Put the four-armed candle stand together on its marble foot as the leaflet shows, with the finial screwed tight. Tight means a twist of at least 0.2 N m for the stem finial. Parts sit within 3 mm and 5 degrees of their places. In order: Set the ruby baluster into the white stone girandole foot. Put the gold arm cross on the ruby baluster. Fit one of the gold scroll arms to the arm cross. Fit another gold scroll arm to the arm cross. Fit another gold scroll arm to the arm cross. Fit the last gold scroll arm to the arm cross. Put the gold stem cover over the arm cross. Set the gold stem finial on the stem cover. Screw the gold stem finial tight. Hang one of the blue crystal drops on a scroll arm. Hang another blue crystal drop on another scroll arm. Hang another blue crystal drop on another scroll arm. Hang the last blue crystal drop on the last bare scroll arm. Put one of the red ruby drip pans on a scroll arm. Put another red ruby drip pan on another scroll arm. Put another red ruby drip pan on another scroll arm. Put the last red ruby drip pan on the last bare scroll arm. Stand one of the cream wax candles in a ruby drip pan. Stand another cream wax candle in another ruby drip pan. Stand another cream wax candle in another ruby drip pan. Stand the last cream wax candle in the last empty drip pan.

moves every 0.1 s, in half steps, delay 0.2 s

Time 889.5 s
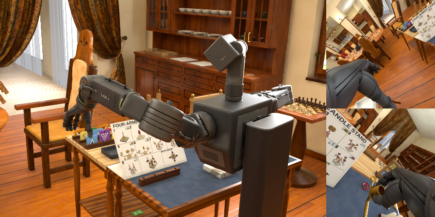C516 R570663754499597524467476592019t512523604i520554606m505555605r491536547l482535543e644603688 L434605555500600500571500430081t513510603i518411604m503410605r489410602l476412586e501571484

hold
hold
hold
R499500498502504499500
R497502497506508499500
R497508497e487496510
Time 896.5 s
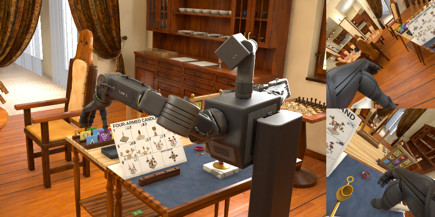C516 R581667769506600500474501596037t513514604i520564605m505564606r491534555l482533550e647600707 L447605567500600500571500430081t513510603i518411604m503410605r489410602l476412586e515571497

B498438500
B498436500
B497434500
B497433500
B498433500
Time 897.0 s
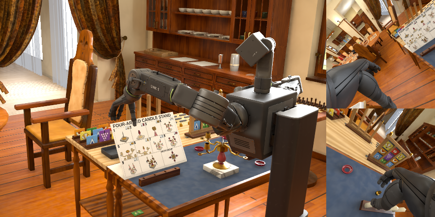C516 R606667793506600501473501596037t513514604i520564605m505564606r491534555l482533550e675600735 L473605592500600500571500430081t513510603i518411604m503410605r489410602l476412586e543571524

B498435500
B497437501
B497440501
B498444500
B498449500
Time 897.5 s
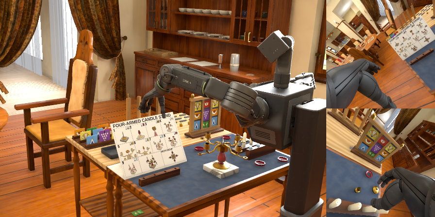C516 R630667816505600500473501596037t513514604i520564605m505564606r491534555l482533550e695600754 L497605614500600500571500430081t513510603i518411604m503410605r489410602l476412586e564571543

B498455500
B499461500
B499468500
B499475500
B499483500
